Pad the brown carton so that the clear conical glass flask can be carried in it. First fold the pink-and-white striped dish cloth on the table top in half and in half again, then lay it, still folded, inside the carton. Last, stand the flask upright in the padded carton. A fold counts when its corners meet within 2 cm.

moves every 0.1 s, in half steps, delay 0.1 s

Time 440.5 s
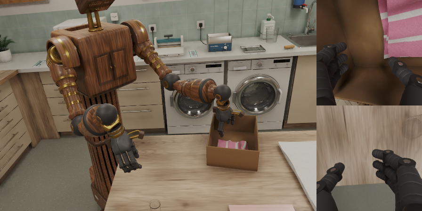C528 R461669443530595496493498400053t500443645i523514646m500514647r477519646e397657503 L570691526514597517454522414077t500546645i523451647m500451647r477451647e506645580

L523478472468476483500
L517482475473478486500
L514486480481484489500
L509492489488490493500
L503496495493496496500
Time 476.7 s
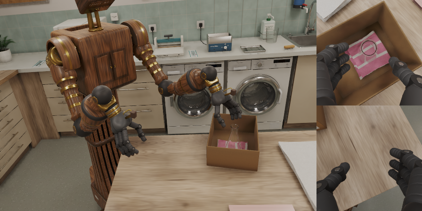C528 R465654453548585477456500410075t500453645i523545646m500546646r477545647e396664512 L567663507534585459423501436075t500547645i523455646m500455646r477455647e499656586

L479410525
L479414525
L484432519
L490456513
L494478506
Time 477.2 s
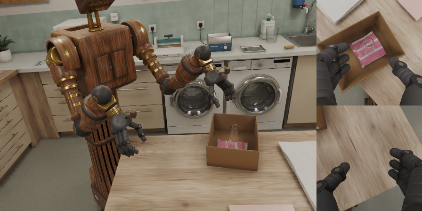C528 R465654453548585477456500410075t500453645i523545646m500546646r477545647e396664512 L561641513534585459423501436075t500547645i523455646m500455646r477455647e501651583

hold
hold
hold
hold
hold
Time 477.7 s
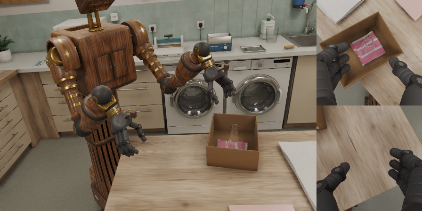C528 R465654453548585477456500410075t500453645i523545646m500546646r477545647e396664512 L561640513534585460423501436075t500547645i523455646m500455646r477455647e501651583

hold
hold
hold
hold
hold
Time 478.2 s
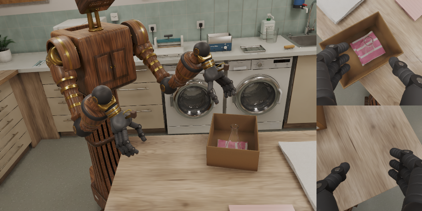C528 R465654453548585477456500410075t500453645i523545646m500546646r477545647e396664512 L561640513534585460423500436075t500547645i523455646m500455646r477455647e501651583

done
